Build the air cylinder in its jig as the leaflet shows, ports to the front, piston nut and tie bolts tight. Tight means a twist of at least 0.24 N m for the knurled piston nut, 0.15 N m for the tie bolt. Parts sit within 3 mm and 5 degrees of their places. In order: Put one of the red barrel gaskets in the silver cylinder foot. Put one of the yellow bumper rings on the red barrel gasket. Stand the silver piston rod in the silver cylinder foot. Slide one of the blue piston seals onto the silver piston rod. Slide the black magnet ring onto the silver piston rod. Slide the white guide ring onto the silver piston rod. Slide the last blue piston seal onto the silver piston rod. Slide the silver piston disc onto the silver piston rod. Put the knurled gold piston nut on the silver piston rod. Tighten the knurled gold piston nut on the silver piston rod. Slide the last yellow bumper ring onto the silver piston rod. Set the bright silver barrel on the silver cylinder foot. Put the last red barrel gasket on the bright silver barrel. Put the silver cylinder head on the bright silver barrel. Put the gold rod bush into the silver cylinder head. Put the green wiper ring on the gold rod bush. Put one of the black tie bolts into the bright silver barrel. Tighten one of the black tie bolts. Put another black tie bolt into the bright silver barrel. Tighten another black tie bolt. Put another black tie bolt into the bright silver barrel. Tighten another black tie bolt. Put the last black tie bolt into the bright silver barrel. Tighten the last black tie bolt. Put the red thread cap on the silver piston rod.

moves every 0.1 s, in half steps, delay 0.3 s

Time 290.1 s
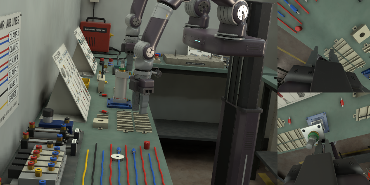C513 R495596767500600500501500600014e520474779 L509614649500600500442500582039e539497670

R494498508500386500500
R494498508500386500500
R494498506500388500500
R493498503500398500500
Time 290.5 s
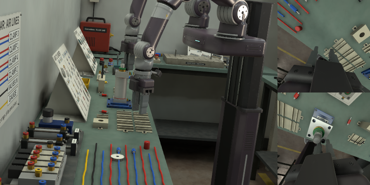C513 R494595769500600500423500563017e519474781 L509614649500600500442500582039e539497670

R496500502500436500500
R501500503499484502483
R504498501501542503500
R508498498502592501500
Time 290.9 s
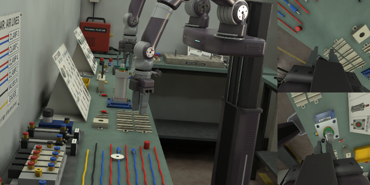C513 R492595770501600500401501490017e518475781 L509614649500600500442500582039e539497670

R509498497500612500500
R509498497500616500500
R508498496499616502500
R507496493497616501500
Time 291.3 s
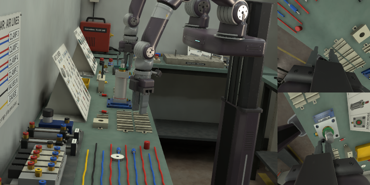C513 R493596770500600501405500531012e519474781 L509614649500600500442500582039e539497670

R503496492498612499500
R502496494498602499500
R501496496499564502500
R500496500499526502500
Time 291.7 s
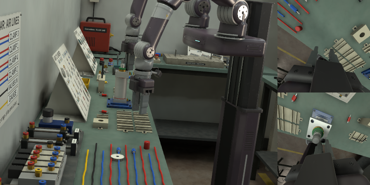C513 R495596769500600500455500589012e520474780 L509614649500600500442500582039e539497670

hold
hold
hold
R500496507502450501515
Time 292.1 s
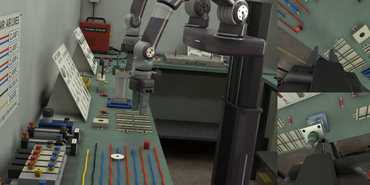C513 R495595767500600500504500600011e520474779 L509614649500600500442500582039e539497670

R499496512502402501507
R498498513500388500500
R498498511500386500500
R496498507500386500500
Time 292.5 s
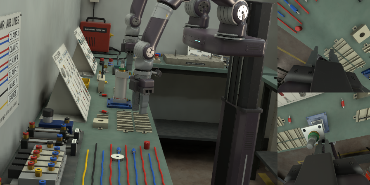C513 R494595768500600500488500599019e520474779 L509614649500600500442500582039e539497670

R494498506500386500500
R494500506500388500500
R493500503500398500500
R496500502500436500500
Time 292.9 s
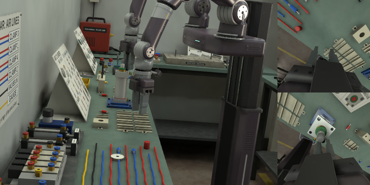C513 R493595769500600500416500555018e519474781 L509614649500600500442500582039e539497670

R502500504500482500482
R508500503499542502500
R509498501499592502500
R510498499500612500500
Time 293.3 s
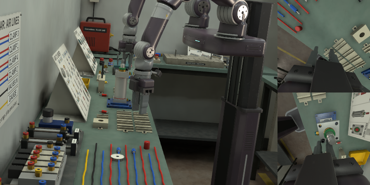C513 R492595770500600500401500487018e518474781 L509614649500600500442500582039e539497670

R508500498500616500500
R508500496500616500500
R508500496498614499500
R503500495498610499500
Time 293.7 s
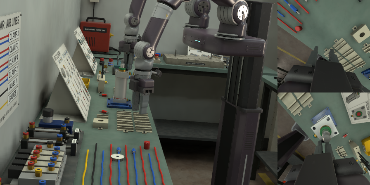C513 R493595770500600500409500542012e519474781 L509614649500600500442500582039e539497670

R503500495498602499500
R501500498500566500500
R501500503500518500515
R500500507500458500505
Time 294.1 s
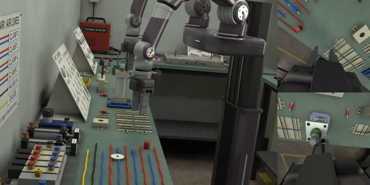C513 R495595768500600500474500597012e520474780 L509614649500600500442500582039e539497670

R499500512500408500500
R497498512500388500500
R496496509500386500500
R497498508500386500500
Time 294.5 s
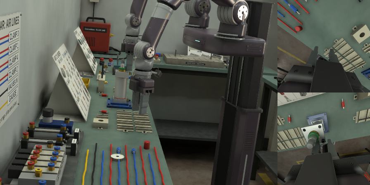C513 R495596768500600500488500599018e520474779 L509614649500600500442500582039e539497670

R496500507500386500500
R494500506500388500500
R492498504500398500500
R496498502499436502500
